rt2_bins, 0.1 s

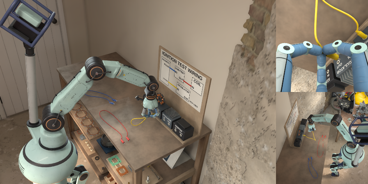R 515 -170 111, 0 0 -100, 100 0 0, 3, tips 0 -8 131, 9 4 132, -9 4 131. Base. Camera -293 -1217 1258, 46 67 -59, 83 -56 1

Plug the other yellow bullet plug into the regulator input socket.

0 128 128 128 128 128 128 255 128 128 128 128 128 128 128 128 128 128 125 128
